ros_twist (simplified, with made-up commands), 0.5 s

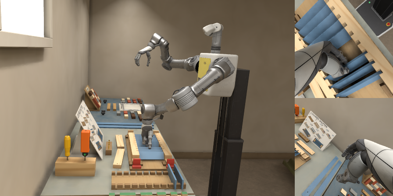R 503 -323 1366, 0 1 -100, 98 21 0, 62, tips 12 12 134, 25 90 136, 6 89 136, -11 90 131. L 500 220 890, 0 67 -74, 1 74 67, 5, tips 16 -38 135, 25 -60 136, 7 -59 136, -11 -46 60. Base. Camera 748 1664 1475, -14 -97 -18, -99 14 6

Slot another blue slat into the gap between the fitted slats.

right_twist: {linear: {x: 0.000, y: 0.000, z: 0.000}, angular: {x: 0.00, y: 0.00, z: 0.00}}
right_gripper: {position: 0.062}
right_thumb: {thumb_x: 0.000, thumb_y: 0.000, thumb_z: 0.000}
right_index: {index_x: 0.000, index_y: 0.000, index_z: 0.000}
right_middle: {middle_x: 0.000, middle_y: 0.000, middle_z: 0.000}
right_ring: {ring_x: 0.000, ring_y: 0.000, ring_z: 0.000}
left_twist: {linear: {x: 0.000, y: -0.012, z: 0.022}, angular: {x: 0.00, y: 0.00, z: 0.00}}
left_gripper: {position: 0.014}
left_thumb: {thumb_x: -0.003, thumb_y: 0.013, thumb_z: 0.002}
left_index: {index_x: 0.002, index_y: -0.013, index_z: 0.000}
left_middle: {middle_x: 0.000, middle_y: -0.014, middle_z: 0.001}
left_ring: {ring_x: 0.000, ring_y: 0.000, ring_z: 0.000}
cmd_vel: {linear: {x: 0.000, y: 0.000}, angular: {z: 0.000}}
